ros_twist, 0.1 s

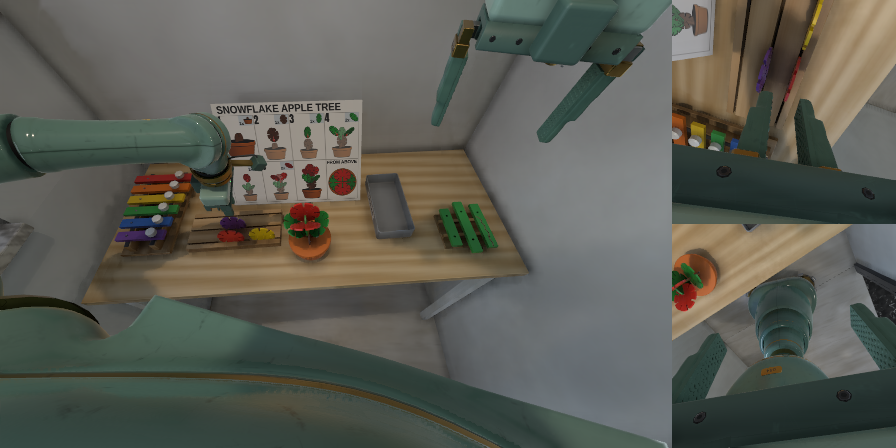R 400 -95 471, 0 0 -100, 0 -100 0, 110. L 381 350 184, 6 19 -98, -92 -38 -13, 22. Base. Camera 115 18 637, 52 13 -84, 25 -97 0

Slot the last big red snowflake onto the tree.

right_twist: {linear: {x: 0.000, y: 0.000, z: 0.000}, angular: {x: 0.00, y: 0.00, z: 0.00}}
right_gripper: {position: 0.110}
left_twist: {linear: {x: -0.037, y: 0.102, z: -0.141}, angular: {x: -0.51, y: 0.16, z: -0.16}}
left_gripper: {position: 0.022}
cmd_vel: {linear: {x: 0.000, y: 0.000}, angular: {z: 0.00}}
